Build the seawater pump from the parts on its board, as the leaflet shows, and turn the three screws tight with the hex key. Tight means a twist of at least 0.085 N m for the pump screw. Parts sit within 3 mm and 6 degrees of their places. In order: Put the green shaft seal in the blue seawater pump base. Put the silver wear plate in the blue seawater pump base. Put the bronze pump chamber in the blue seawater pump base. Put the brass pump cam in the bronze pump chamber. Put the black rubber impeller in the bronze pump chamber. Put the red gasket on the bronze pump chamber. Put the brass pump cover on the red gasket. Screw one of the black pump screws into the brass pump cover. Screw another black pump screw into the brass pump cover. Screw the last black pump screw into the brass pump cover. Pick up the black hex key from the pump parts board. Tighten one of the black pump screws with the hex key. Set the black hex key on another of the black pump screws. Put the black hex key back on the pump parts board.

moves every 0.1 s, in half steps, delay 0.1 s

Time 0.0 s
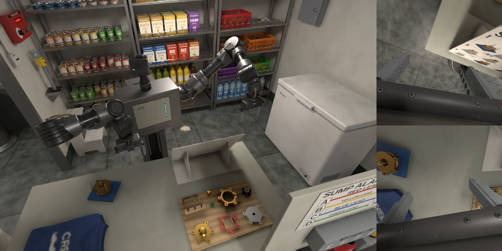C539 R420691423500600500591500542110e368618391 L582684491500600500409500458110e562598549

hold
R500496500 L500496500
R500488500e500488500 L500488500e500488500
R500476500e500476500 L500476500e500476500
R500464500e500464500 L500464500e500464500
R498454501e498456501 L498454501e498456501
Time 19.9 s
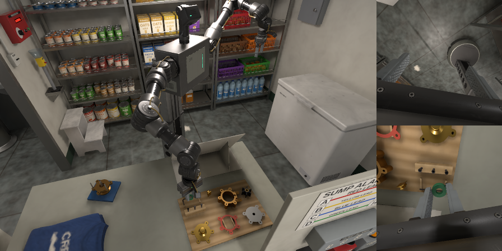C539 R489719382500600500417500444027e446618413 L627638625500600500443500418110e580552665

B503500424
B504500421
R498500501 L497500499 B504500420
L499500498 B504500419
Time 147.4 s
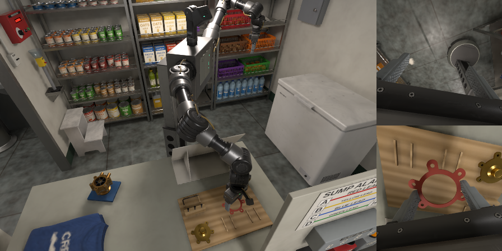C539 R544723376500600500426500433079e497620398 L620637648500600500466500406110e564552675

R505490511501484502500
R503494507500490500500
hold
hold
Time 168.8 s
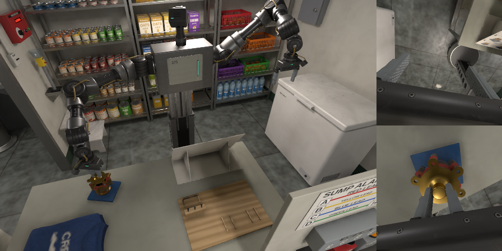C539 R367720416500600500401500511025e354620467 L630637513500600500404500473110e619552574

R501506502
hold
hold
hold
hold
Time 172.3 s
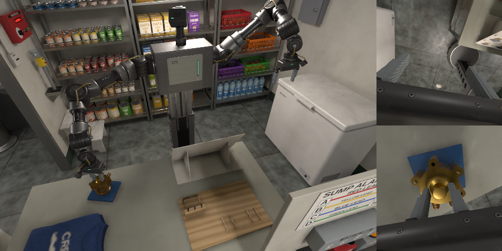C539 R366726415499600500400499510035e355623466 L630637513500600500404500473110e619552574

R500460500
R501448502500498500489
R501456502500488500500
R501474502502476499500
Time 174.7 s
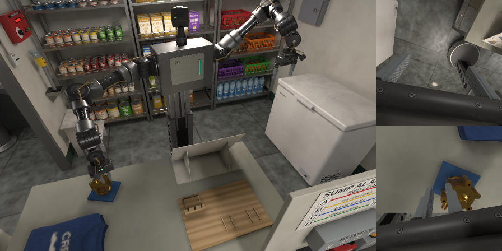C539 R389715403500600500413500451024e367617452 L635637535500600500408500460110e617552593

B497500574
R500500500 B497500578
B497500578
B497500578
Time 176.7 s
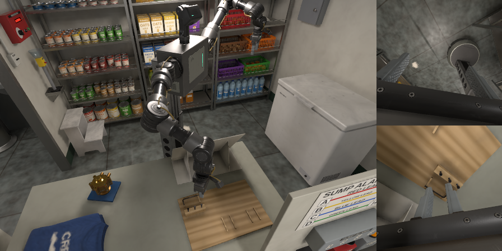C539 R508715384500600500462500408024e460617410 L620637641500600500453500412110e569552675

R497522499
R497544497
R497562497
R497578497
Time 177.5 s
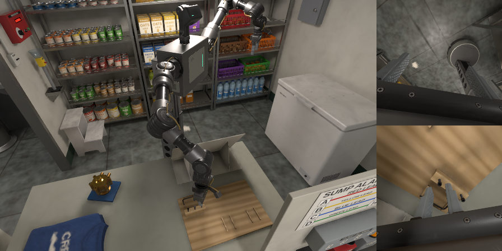C539 R507735384499600500462500408024e467628411 L620637640500600500453500412110e569552675

R498524501
hold
R500504500
R500500500500502500500
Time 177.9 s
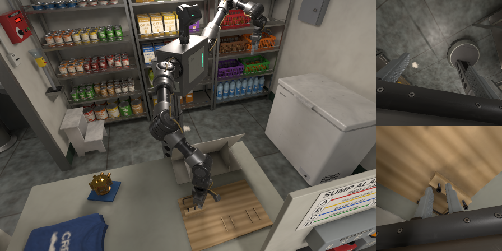C539 R507740384500600500462500408024e468630411 L620637641500600500453500412110e569552675

hold
hold
hold
R500500500500500500476
hold
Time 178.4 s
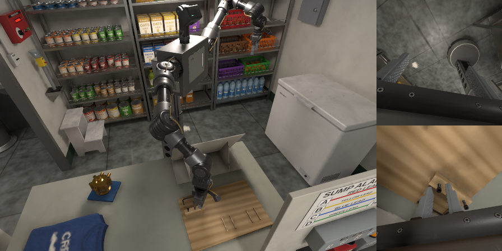C539 R507740384500600500461500408024e468630411 L620637641500600500453500412110e569552675

hold
hold
hold
hold
R500498500
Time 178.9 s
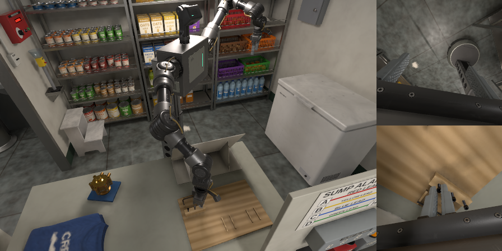C539 R507740384500600500461500408009e468630411 L620637641500600500453500412110e569552675

R500492500
R500482500
R500470500
R501460502
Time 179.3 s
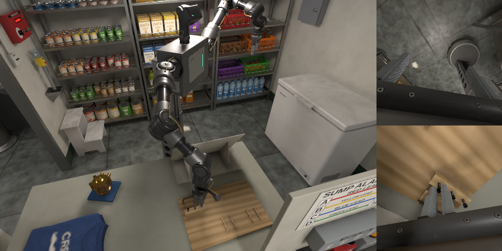C539 R507737384500600500461500408009e467629411 L620637640500600500453500412110e569552675

R500452500
R500446500500498500500
R505440496500494500500
R513434490500488500500
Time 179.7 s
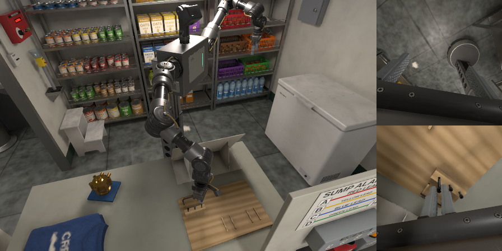C539 R507726383500600500463500407009e463623410 L620637641500600500453500412110e569552675

R523438482500478500500
R528446475500468500500
R531452471501464502500e543472499
R533456470501464502500e547472503
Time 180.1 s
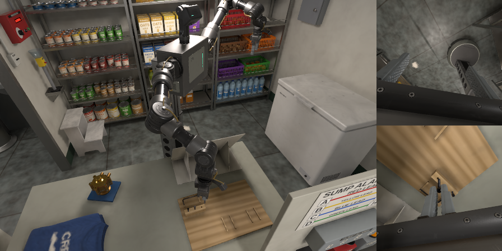C539 R512715379500600500481500402009e467617410 L620637641500600500453500412110e569552675

R526462475500470500500
R520470480500476500500
R511478486500484500500
R508486492500490500500
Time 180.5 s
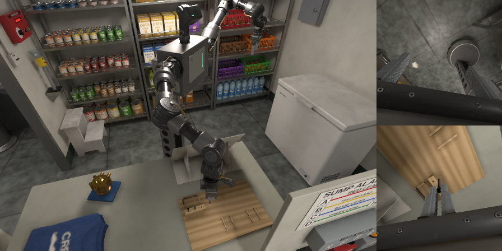C539 R516708375500600500499500400009e473614411 L620637641500600500453500412110e569552675

R503494497
hold
hold
hold
B500500498
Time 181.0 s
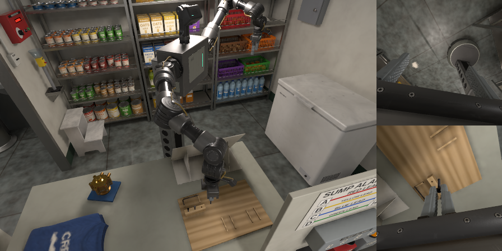C539 R517708374500600500500500400009e474613411 L620637641500600500453500412110e569552675

B500500490
B501500478
R497500497 B501500466
L499498494 B502500456
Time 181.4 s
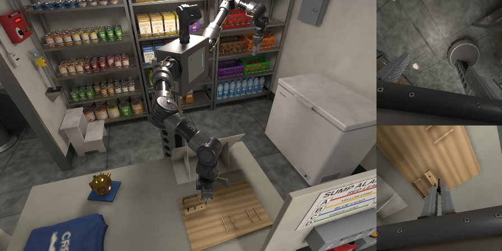C539 R506707373500600500495500400009e465613411 L625638633500600500448500415110e575552669

R497502497 L499498494 B502500447
B502500438
R497500499 L499500498 B502500432
R496498502 B503500426
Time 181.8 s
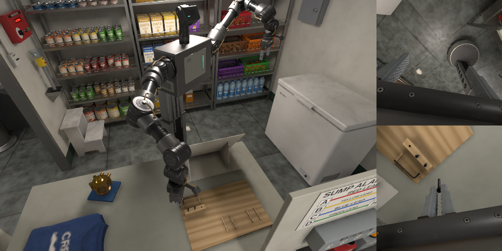C539 R476708370500600500480500402009e445613413 L633637608500600500436500424110e588552656

B503500422
R498500501 L499500498 B503500420
B503500421
B502500423
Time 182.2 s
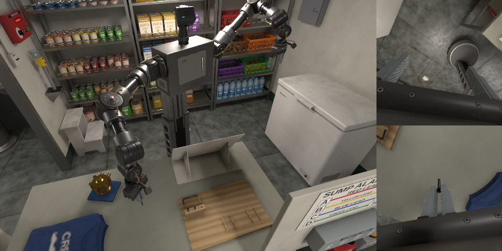C539 R425708376500600500455500411009e403613428 L638637566500600500418500443110e609552620

B502500425
B503500429
B503500436
R502500499 L503500501 B502500444
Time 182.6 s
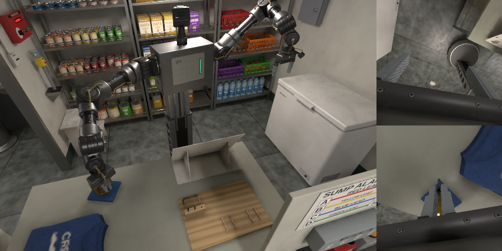C539 R386707391500600500437500422009e375613447 L635637531500600500408500461110e617552590

B501500454
R504498500 L502500504 B501500464
B501500475
L502500506 B501500487
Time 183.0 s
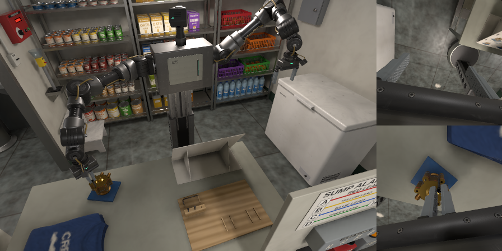C539 R368708401500600500429500429009e364613457 L630637515500600500404500471110e619552576

R504498498 L504500505
hold
hold
hold
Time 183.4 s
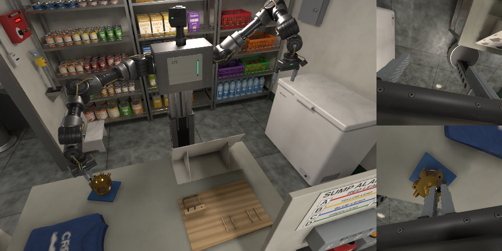C539 R366707403500600500428500430009e362613459 L630637513500600500404500473110e619552574

hold
hold
R497504503
R495506504
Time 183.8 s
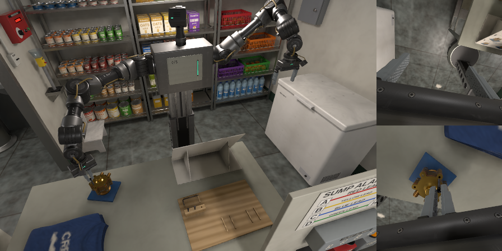C539 R366708403500600500428500430009e362613459 L630637513500600500404500473110e619552574

R495512504
R495516504
R497520503
R499520503
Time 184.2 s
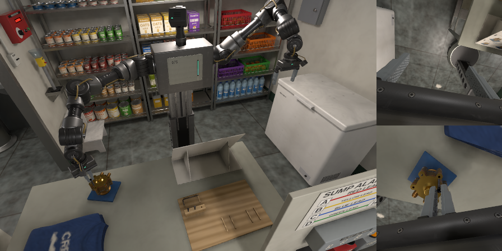C539 R365710404500600500428500430009e362614459 L630637513500600500404500473110e619552574

R500516500
R500512500
R500506500
hold
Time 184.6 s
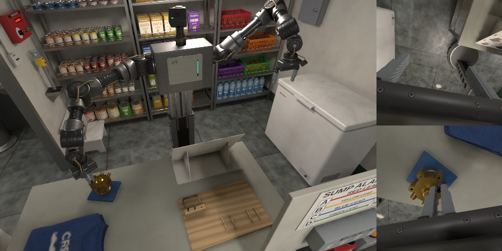C539 R365713404500600500428500430009e363616459 L630637513500600500404500473110e619552574

R500500500
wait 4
R500502500
R500504500
R500508500
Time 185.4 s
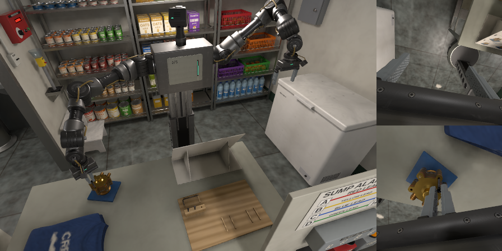C539 R365714404500600500428500430009e363617459 L630637513500600500404500473110e619552574

R500512500
R500512500
R500512500
R500512500
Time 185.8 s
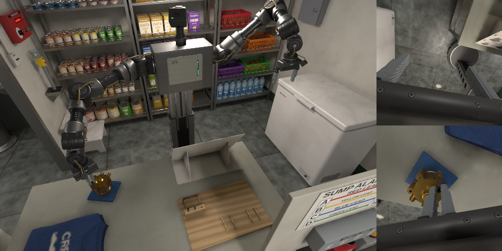C539 R365716404500600500428500430009e363618458 L630637513500600500404500473110e619552574

R501512502
R500512500
R500512500
R500512500
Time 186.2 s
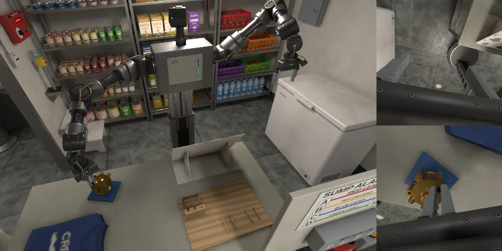C539 R365719404500600500428500430009e364620458 L630637513500600500404500473110e619552574

R502512499
R502512499
R501512502
R499512503
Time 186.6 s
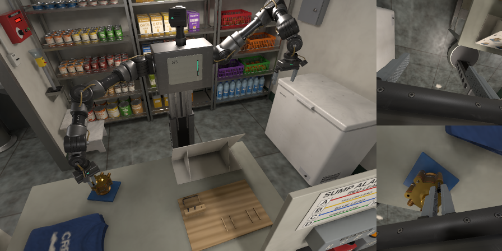C539 R365721404500600500428500430009e365621457 L630637513500600500404500473110e619552574

R498512501
R500512500
R500512500
R500512500
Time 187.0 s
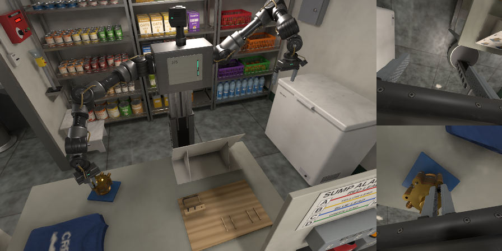C539 R365724404500600500428500430009e365623457 L630637513500600500404500473110e619552574

R500512500
R501512502
R500512500
R500512500
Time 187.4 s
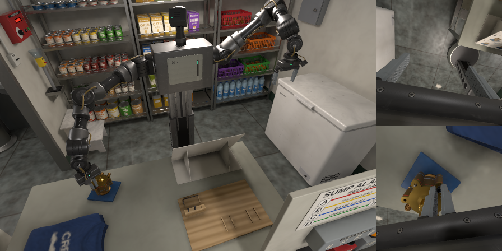C539 R365726404500600500428500430009e366624457 L630637513500600500404500473110e619552574

R500512500
R500500500
hold
hold
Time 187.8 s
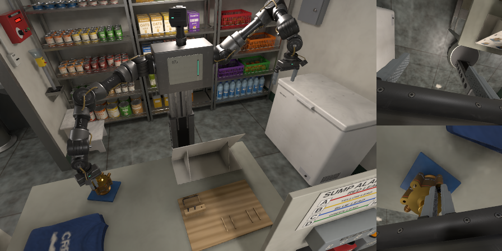C539 R365727404500600500428500430009e366625457 L630637513500600500404500473110e619552574

hold
hold
hold
R500500500500500500507
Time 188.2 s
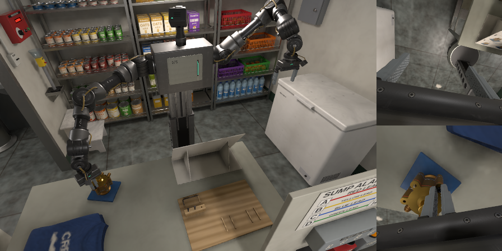C539 R365727404500600500428500430009e366625457 L630637513500600500404500473110e619552574

hold
R500500500498510501500
R500500500498550501500
R500500500500590500500
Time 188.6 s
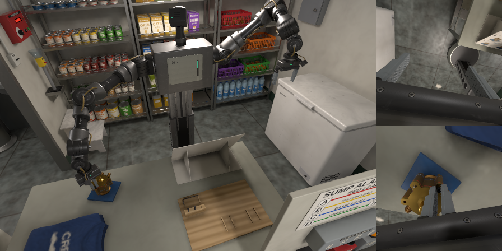C539 R365727404500600499420499440009e365625457 L630637513500600500404500473110e619552574

R500500500500614500500
R500498500500618500500
R500498500500616500500
R498498501499618498500
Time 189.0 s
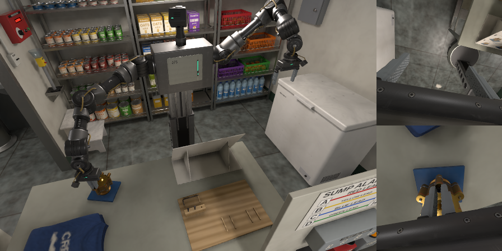C539 R365727404500600500400500505009e365628458 L630637513500600500404500473110e619552574

R498498501500616500500
R498498501500618500500
R498500501500616500500
R500500500500616500500
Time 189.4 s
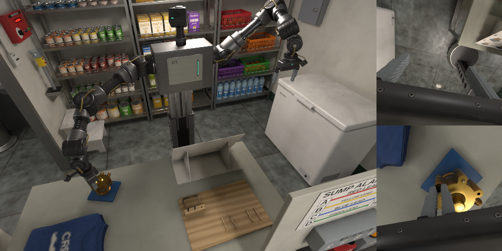C539 R365727404500600500443500582009e365632459 L630637513500600500404500473110e619552574

R498500501500616500500
R498500501500618500500
R500500500500618500500
R500500500500618500500
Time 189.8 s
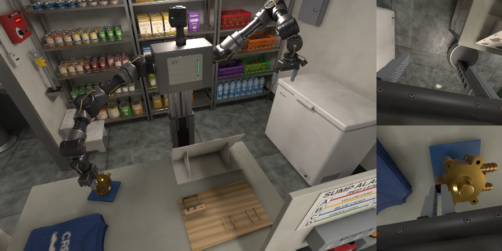C539 R365727404500600500520500598009e365635460 L630637513500600500404500473110e619552574

R500500500500618500500e502506499
R500500500500616500500
R500500500500616500500
R498500501500618500500
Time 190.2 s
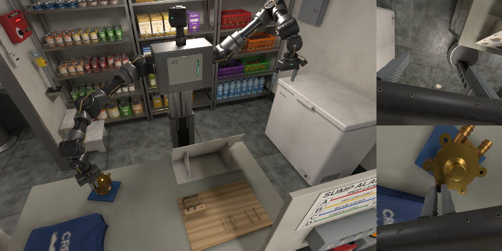C539 R365727404500600500579500562009e365636460 L630637513500600500404500473110e619552574

R498500501500618500500
R498500501500616500500
R498500501500618500500
R498498501499620498500
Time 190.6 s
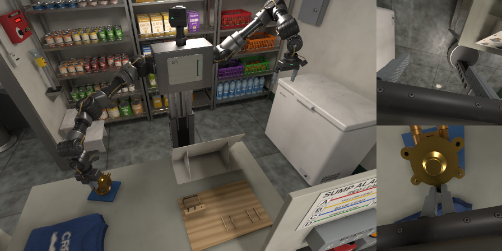C539 R365727404500600500597500476009e366640461 L630637513500600500404500473110e619552574

R498498501500620500500
R498500501500606500514
R498502501498568501507
R500504500498516501500
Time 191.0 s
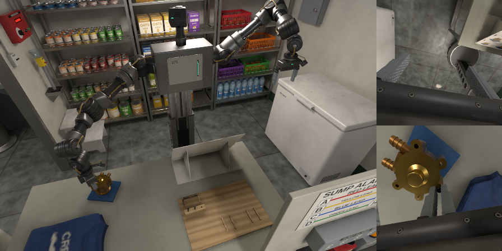C539 R365727404500600500561500421009e367642461 L630637513500600500404500473110e619552574

R500504500500454500500
R502502499500408500500
R500500500500386500500
R500500500500380500500
